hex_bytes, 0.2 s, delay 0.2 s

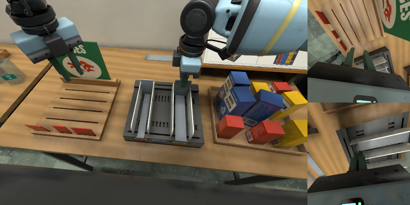R 100 327 317, 0 100 0, -10 0 -100, 3. L -225 249 278, 0 100 0, 71 0 71, 27. Base. Camera 1275, 0 81 58, 100 0 0

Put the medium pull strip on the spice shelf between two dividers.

8027FE841800800800FF0800800800800800800C16800800800
